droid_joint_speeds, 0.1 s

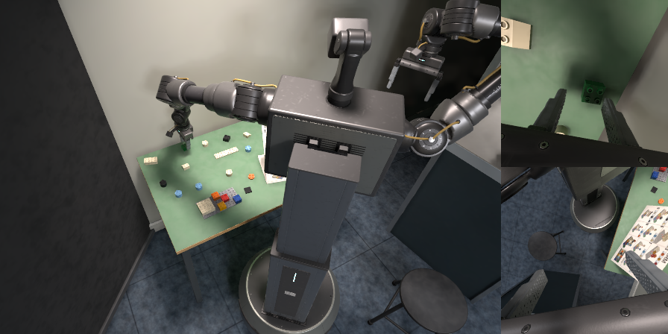R joints 144 42 -88 136 -72 66 -143, 266 -216 1377, -21 6 -98, 30 95 0, 110. L joints 50 68 -101 62 -37 4 50, 357 679 792, 4 6 -100, 63 77 7, 50. Torso joints 880. Base. Camera -725 38 2022, 63 17 -76, 27 -96 1

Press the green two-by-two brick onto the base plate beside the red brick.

[0.00, 0.00, -0.01, -0.01, -0.01, -0.01, -0.02, 0.00, -0.15, -0.04, 0.01, 0.02, 0.35, -0.34, 0.04, 0.54, 0.000, 0.000, 0.000, 0.00]
